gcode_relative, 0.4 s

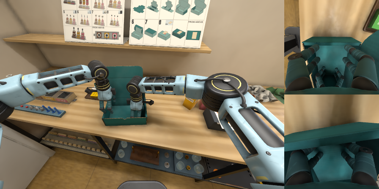R 475 29 16, 0 0 -100, -99 12 0, 46, tips 19 -32 130, 19 30 130, -19 34 130, -19 -31 130. L 477 180 89, 0 2 -100, 100 3 0, 61, tips 19 39 131, 19 -38 131, -19 -39 131, -19 38 131. Base. Head 0 43. Camera 129 -1 498, 73 0 -68, 0 -100 0

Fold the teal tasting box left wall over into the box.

T1 G91 G1 X-8.1 Y0.9 Z78.6 A-0.2 B0.3 C-1.0 S56.5
T1 M100 (thumb) -0.2 -1.0 0.3
T1 M100 (index) 0.0 1.1 0.6
T1 M100 (ring) 0.0 -1.3 0.4
T2 G91 G1 X-3.4 Y53.6 Z30.8 A0.3 B0.1 C9.7 S82.5
T2 M100 (thumb) -0.1 9.2 0.6
T2 M100 (index) 0.0 -10.6 1.4
T2 M100 (middle) 0.0 -6.3 0.0
T2 M100 (ring) 0.0 7.5 0.0
